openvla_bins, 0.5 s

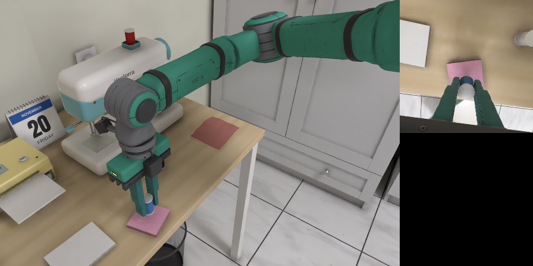R -119 162 725, 0 78 62, 60 -49 63, 27. Camera 634, 1 -78 -62

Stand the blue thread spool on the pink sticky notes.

128 138 135 128 128 128 30
